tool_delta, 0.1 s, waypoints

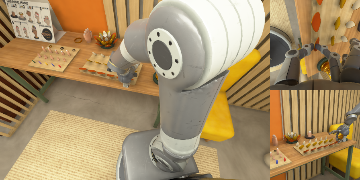R -35 615 500, 11 91 40, 26 -42 87, 0, tips 0 -13 176, 30 114 165, 0 9 178, -30 113 166. Base. Head -10 56. Camera 683, 0 83 56, 100 0 0

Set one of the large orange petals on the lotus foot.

R500505490t500504499i500493505m500494498r500493505 B500500499 E499500
